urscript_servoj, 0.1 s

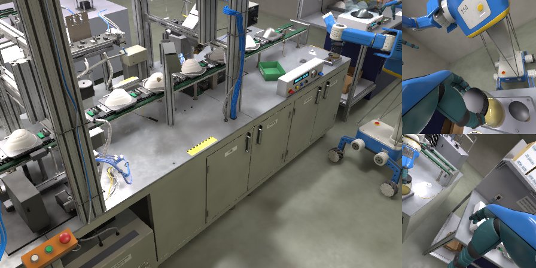R joints 62 116 -32 134 -79 71 -132, 420 -296 323, 0 0 -100, 100 0 0, 96, tips 15 -12 123, 21 106 124, 4 106 125. L joints 83 44 -75 73 130 -86 -91, 554 65 142, 1 -2 -100, 69 72 0, 60, tips 17 -9 125, 21 -84 126, 4 -84 125. Torso joints 504. Base. Camera -1033 2516 1281, 65 -47 -59, -59 -81 0
servoj([1.0828, 2.0183, -0.5550, 2.3395, -1.3757, 1.2312, -2.3100]) # right
rq_move(0) # right
set_thumb([0.015, -0.012, 0.123]) # right
set_index([0.021, 0.106, 0.124]) # right
set_middle([0.004, 0.106, 0.125]) # right
servoj([1.4513, 0.7688, -1.3035, 1.2791, 2.2658, -1.4992, -1.5814]) # left
rq_move(96) # left
set_thumb([0.017, -0.009, 0.125]) # left
set_index([0.021, -0.084, 0.126]) # left
set_middle([0.004, -0.084, 0.125]) # left
set_torso([0.504])
set_base([0.000, 0.000, 0.0000])

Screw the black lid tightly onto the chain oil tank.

servoj([1.0816, 2.0114, -0.5543, 2.3353, -1.3783, 1.2353, -2.3098]) # right
servoj([1.4823, 0.6117, -1.3023, 1.0879, 2.2057, -1.7855, -1.9419]) # left
rq_move(136) # left
set_thumb([0.017, -0.038, 0.121]) # left
set_index([0.020, -0.065, 0.123]) # left
set_middle([0.004, -0.073, 0.124]) # left
set_base([0.000, 0.000, -0.0003])
